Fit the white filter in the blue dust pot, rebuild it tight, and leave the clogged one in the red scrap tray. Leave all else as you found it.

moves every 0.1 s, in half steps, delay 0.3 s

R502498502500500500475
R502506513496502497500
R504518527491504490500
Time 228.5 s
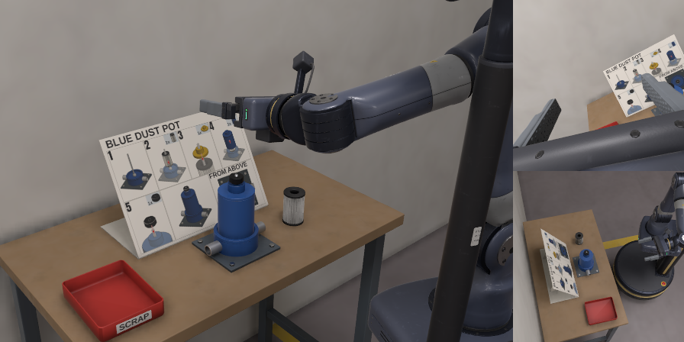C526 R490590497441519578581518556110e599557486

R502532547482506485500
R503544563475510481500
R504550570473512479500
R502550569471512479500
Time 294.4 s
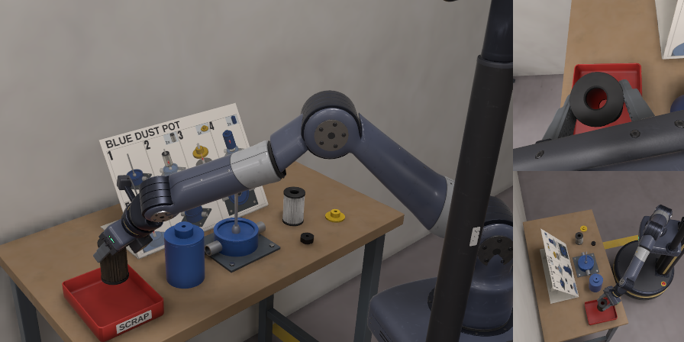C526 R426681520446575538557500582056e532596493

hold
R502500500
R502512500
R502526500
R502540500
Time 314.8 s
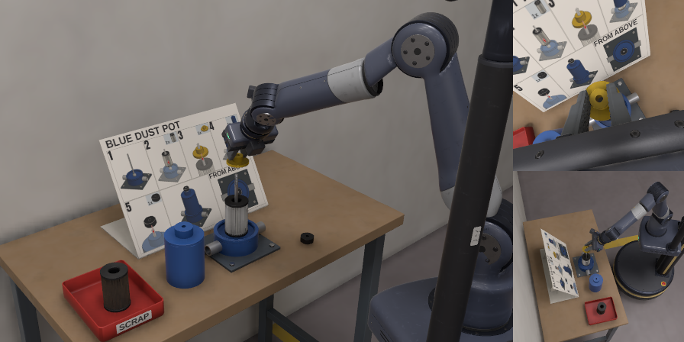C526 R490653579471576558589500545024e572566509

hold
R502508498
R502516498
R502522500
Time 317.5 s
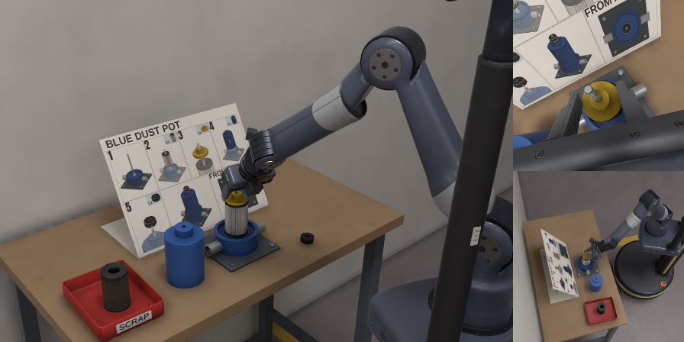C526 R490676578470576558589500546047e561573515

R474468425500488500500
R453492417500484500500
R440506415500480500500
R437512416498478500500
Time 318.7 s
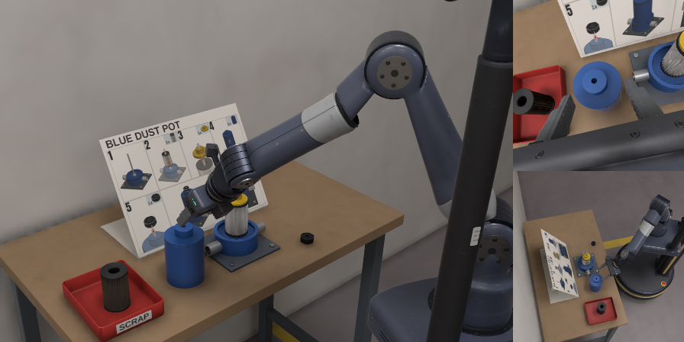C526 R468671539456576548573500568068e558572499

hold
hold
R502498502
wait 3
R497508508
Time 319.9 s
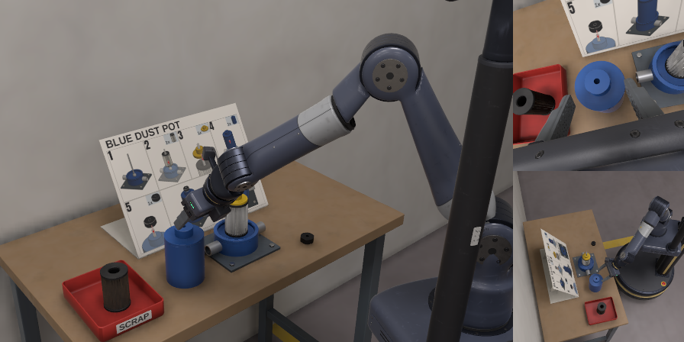C526 R467673540456576547572500569068e556573500

R490520512
R494514509
R497508506
hold
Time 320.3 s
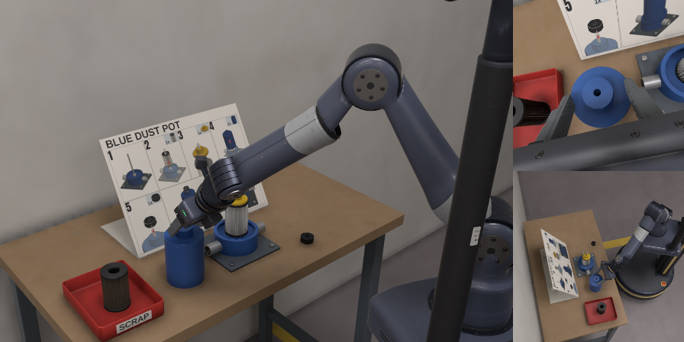C526 R462680545456576547572500569068e550579503

hold
R502498498500500500460
R502498498500500500460
R502498500500500500460
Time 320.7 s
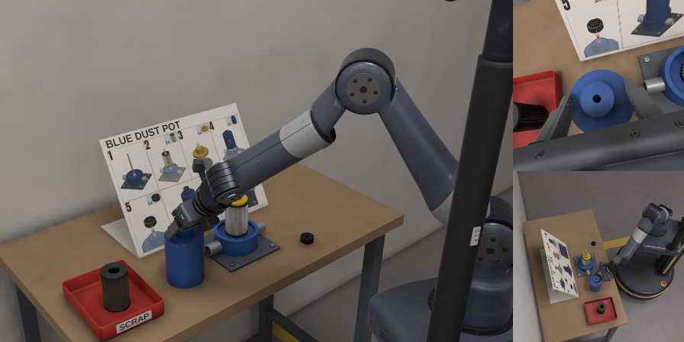C526 R461682546455576547572500569068e548581504

R502498500500500500460
R502498500500500502460
R502498500500500502490
R502498500500500500490
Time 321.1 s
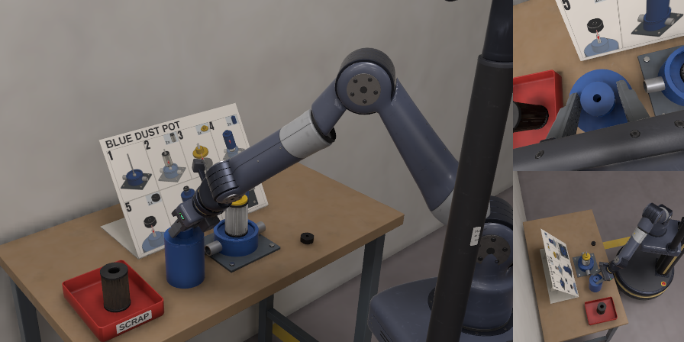C526 R461682546455576547572500569045e548580504

R502498500500500500490
hold
hold
hold
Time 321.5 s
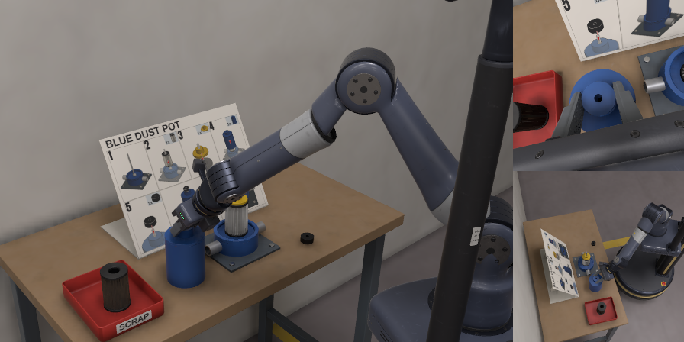C526 R461682546455576547572500569040e548580504

hold
R502478498
R502456498
R502426500
R502404500
R502390498
R500390498
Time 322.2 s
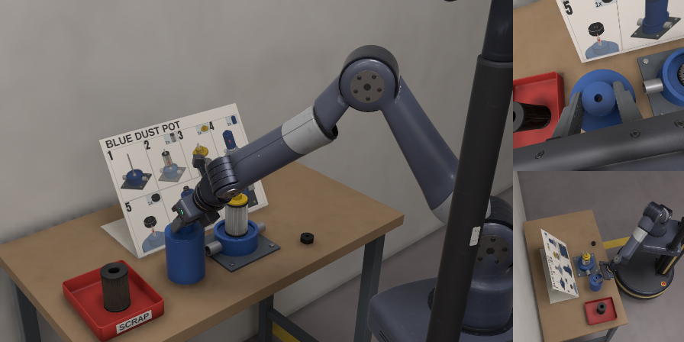C526 R461678546455576547573500569040e550578503

R502388500
R503388505
R510388512500502500500
R519394521500506500500
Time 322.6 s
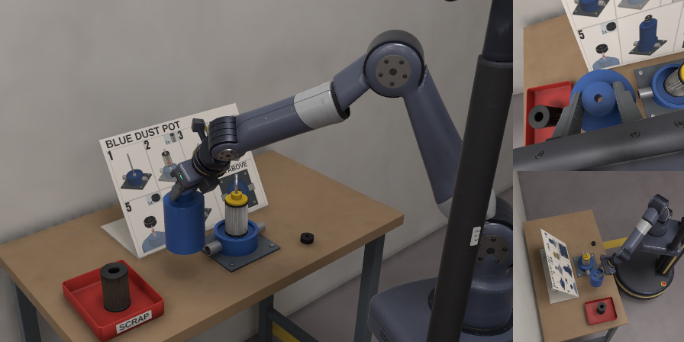C526 R461656546455576547572500569040e560571501

R534404536500510502500
R548420553502514502500
R560448567502516500500
R570474579500520500500
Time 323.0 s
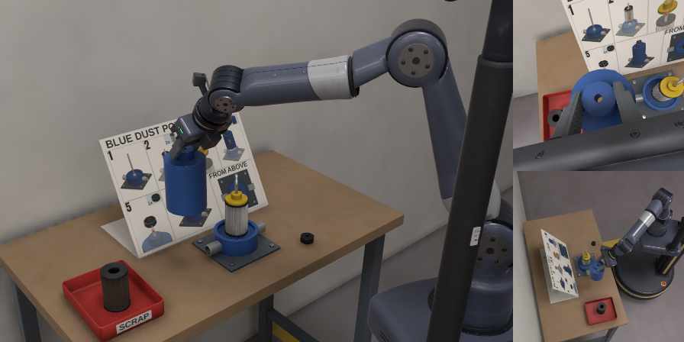C526 R463633548457576548574500568040e568566500

R575492584500522500500
R576502580500520500500
R564510568502516500500
R550518551502514500500
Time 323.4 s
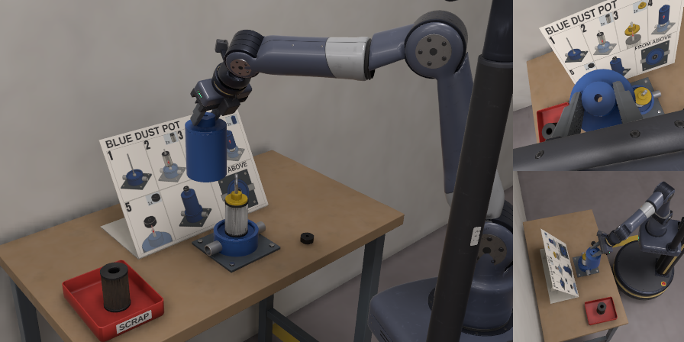C526 R475621562462576552581500558040e576563502

R529524529
R514526513500504500500
R506516503
hold
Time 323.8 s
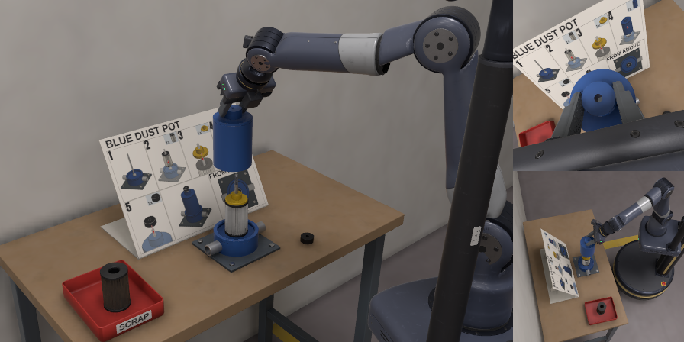C526 R489624577469576557588500547040e580562505

hold
hold
R502498498
R503498496
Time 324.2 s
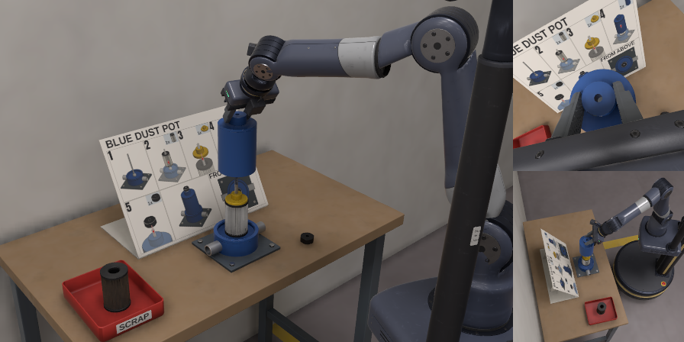C526 R490628579470576558589500546040e579562505

hold
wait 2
R502516498
R500538498
R500564498
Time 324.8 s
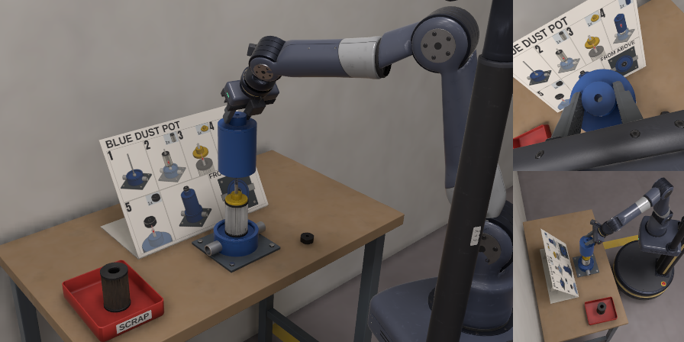C526 R490628578470576558589500546040e579562505

R502580498
R504590499
R504586499
R502568498
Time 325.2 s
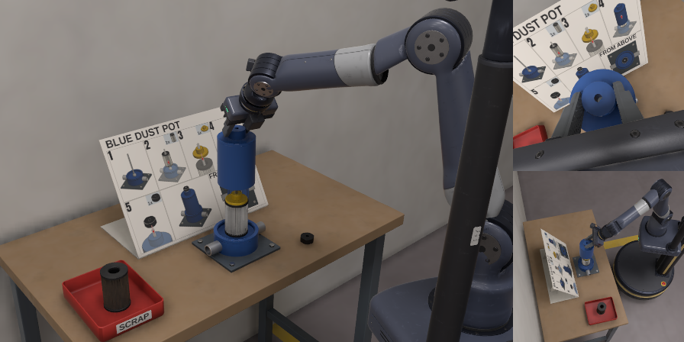C526 R490638578470576558589500546040e577563506

R502546498
R505532497
R504524499
R502526498
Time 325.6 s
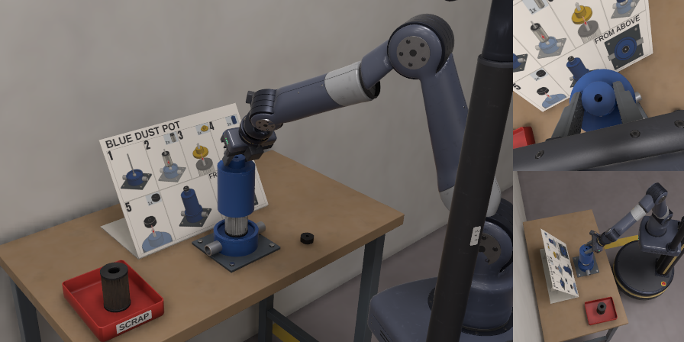C526 R490656578470576558589500546040e571567510

R502532498
R502536498
R502536498
R502528498
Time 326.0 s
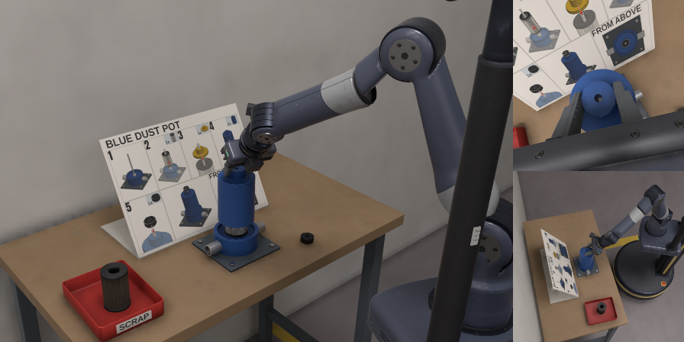C526 R490662578470576558589500546040e568568511

R504522499
hold
R502500500
hold
